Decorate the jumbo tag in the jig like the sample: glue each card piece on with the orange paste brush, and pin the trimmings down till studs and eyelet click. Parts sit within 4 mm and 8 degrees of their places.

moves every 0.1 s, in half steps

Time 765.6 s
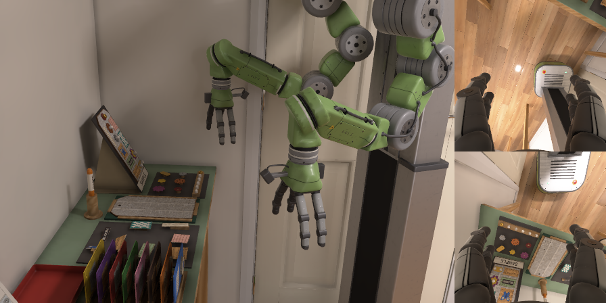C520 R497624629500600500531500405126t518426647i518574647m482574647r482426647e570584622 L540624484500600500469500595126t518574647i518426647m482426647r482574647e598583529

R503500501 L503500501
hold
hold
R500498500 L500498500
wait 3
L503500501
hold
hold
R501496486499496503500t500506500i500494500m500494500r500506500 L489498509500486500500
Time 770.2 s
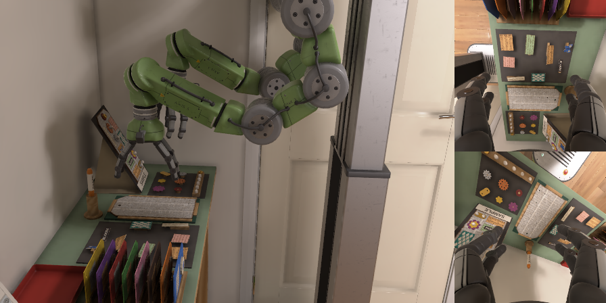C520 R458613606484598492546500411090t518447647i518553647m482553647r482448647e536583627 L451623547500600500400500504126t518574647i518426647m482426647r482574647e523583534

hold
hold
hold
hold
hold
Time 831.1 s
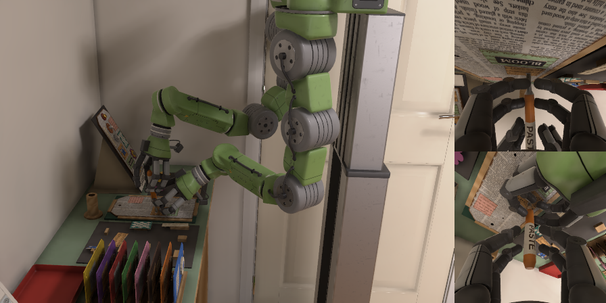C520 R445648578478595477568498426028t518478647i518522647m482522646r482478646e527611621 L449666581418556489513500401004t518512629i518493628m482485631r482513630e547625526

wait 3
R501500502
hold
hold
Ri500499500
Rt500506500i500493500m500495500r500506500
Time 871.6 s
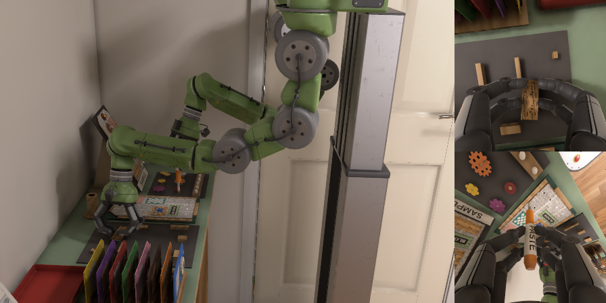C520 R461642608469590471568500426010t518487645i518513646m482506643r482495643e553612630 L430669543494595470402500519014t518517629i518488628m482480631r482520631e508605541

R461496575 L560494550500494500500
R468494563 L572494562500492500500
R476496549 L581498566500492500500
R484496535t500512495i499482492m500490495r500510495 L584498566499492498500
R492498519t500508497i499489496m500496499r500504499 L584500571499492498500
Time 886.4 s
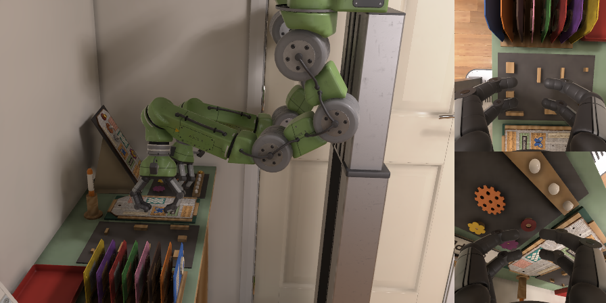C520 R459667617477595480565500424027t518478630i518520630m482521630r482480631e551615629 L457648537499595469400500504037t518527630i518474631m482474631r482526631e531600534

Ri500501500r500499500
hold
Rm500501500
Rm500501500
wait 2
R501506502500508500500
R501512502500516500500
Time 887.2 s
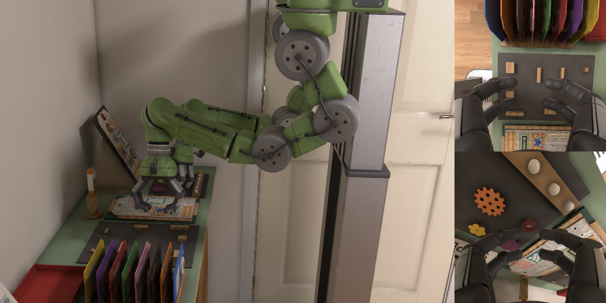C520 R459668617476595481562500422027t518479631i518521630m482521631r482479630e551615629 L457648537499595469400500504037t518527630i518474631m482474631r482526631e531600534

R501514502
R502512503t500503499i500498500m500497500r500503500
Rt500505499i500495500m500495500r500505500
Rt500505500m500495500
Ri500495500m500495500r500505500
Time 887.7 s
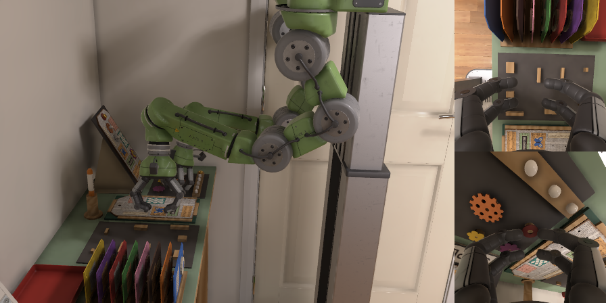C520 R459670618475595481559500420020t518483631i518518631m482517631r482483630e552615629 L457648537499595469400500504037t518527630i518474631m482474631r482526631e531600534

Rt500499500i500499500m500499500r500501500
R502500499t500501498i500495497m500497498r500503498
hold
Rt500503498i500495498m500496498r500504498
hold
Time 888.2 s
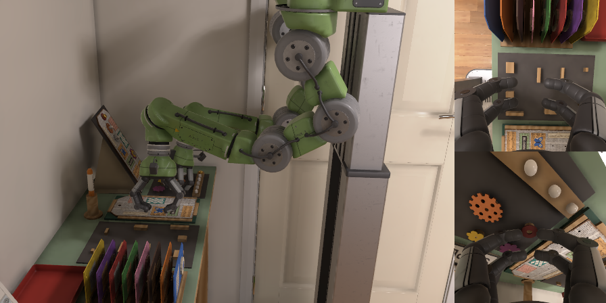C520 R459670618475595481559500420020t518482630i518517630m482512629r482487629e551615629 L457648537499595469400500504037t518527630i518474631m482474631r482526631e531600534

Rr500502500
hold
hold
R499474498
R493452492
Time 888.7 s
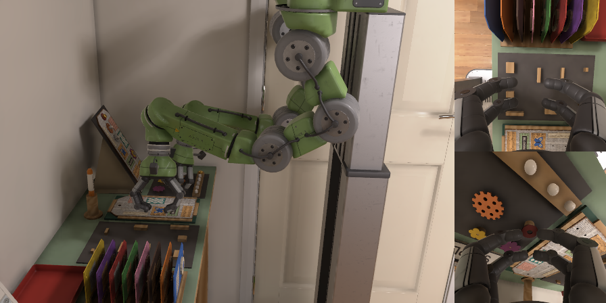C520 R459667617475595481559500420020t518482630i518517631m482511628r482489629e551615629 L457648537499595469400500504037t518527630i518474631m482474631r482526631e531600534

R471450478
R448466464
R425482449
R413494440
R408498436500498500500
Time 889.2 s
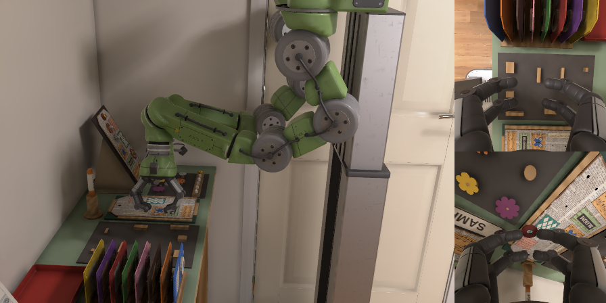C520 R442662606476595482560500420020t518482630i518517631m482511628r482489629e535613628 L457648537499595469400500504037t518527630i518474631m482474631r482526631e531600534

R408496436
R413496440
R421500445
R434510456499498503500
R446518465
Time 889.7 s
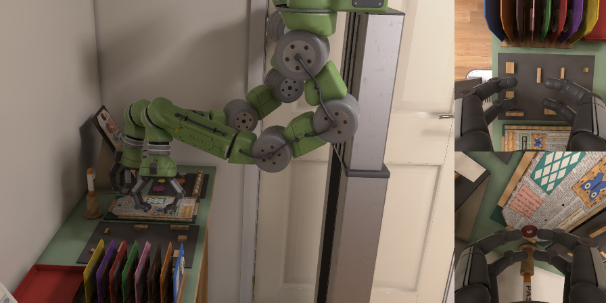C520 R421663592476595481561500421020t518482630i518517631m482511628r482489629e513608621 L457648537499595469400500504037t518527630i518474631m482474631r482526631e531600534

R466524478
R478526487
R491528493
R495526496
R499518498
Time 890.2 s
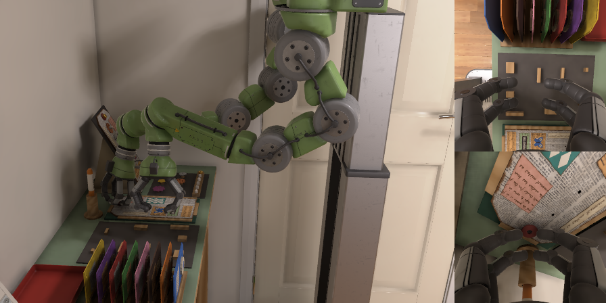C520 R417669589476595481561500421020t518482630i518517631m482511628r482489629e507607619 L457648537499595469400500504037t518527630i518474631m482474631r482526631e531600534

hold
hold
hold
R503498501
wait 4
R503502501
R504504502t500502499i500496498
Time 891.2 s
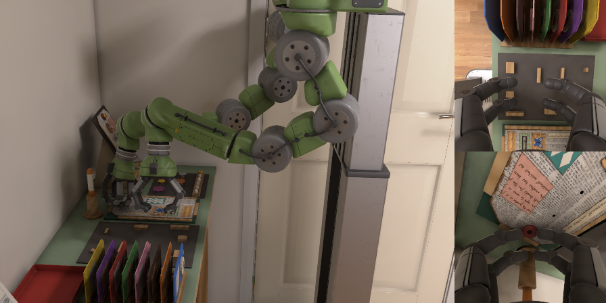C520 R416670589475595481561500421020t518482630i518517631m482511628r482489629e507607619 L457648537499595469400500504037t518527630i518474631m482474631r482526631e531600534

R504504502t500501500i500499500
R503502501t500499500i500501500m500501500r500499500
Rt500498500i500502500m500502500r500498500
Rt500497500i500503500m500503500r500497500
Rt500497500i500504500m500503500r500497500
Rt500499500
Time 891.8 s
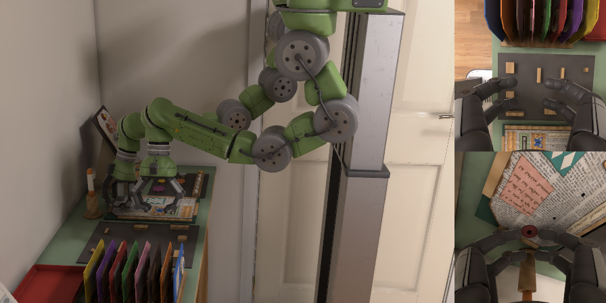C520 R417671589475595481561500421024t518479630i518519630m482513628r482487629e507607619 L457648537499595469400500504037t518527630i518474631m482474631r482526631e531600534

hold
hold
hold
R504474502
R505448504t500498500i500502500m500502500r500498500
R511434510i500501500m500505501r500495501
